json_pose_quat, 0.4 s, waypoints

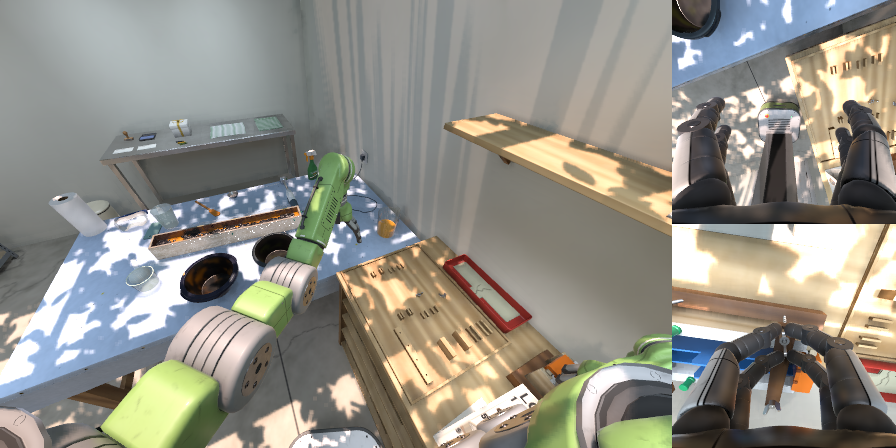R 198 -598 151, -1 0 -100, 86 52 -1, 2, tips 19 -9 147, 18 8 145, -18 10 146, -18 -7 145. L 635 -38 293, 0 0 -100, 0 -100 0, 126, tips 18 74 147, 18 -74 147, -18 -74 147, -18 74 147. Base. Camera 117 -8 840, 73 -4 -68, -6 -100 0
{"right": {"position": [0.198, -0.598, 0.151], "rotation": [0.002, -0.492, -0.870, 0.002], "gripper": 0.002, "thumb": [0.019, -0.009, 0.147], "index": [0.018, 0.008, 0.145], "middle": [-0.018, 0.010, 0.146], "ring": [-0.018, -0.007, 0.145]}, "left": {"position": [0.635, -0.038, 0.293], "rotation": [0.001, -1.000, 0.000, 0.001], "gripper": 0.126, "thumb": [0.018, 0.074, 0.147], "index": [0.018, -0.074, 0.147], "middle": [-0.018, -0.074, 0.147], "ring": [-0.018, 0.074, 0.147]}, "base": [0.000, 0.000, 0.000]}

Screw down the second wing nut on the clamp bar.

{"right": {"position": [0.197, -0.597, 0.151], "gripper": 0.027, "thumb": [0.019, -0.024, 0.147], "index": [0.018, 0.024, 0.146], "middle": [-0.018, 0.025, 0.146], "ring": [-0.018, -0.023, 0.146]}, "left": {"rotation": [0.000, -1.000, 0.000, 0.000]}}
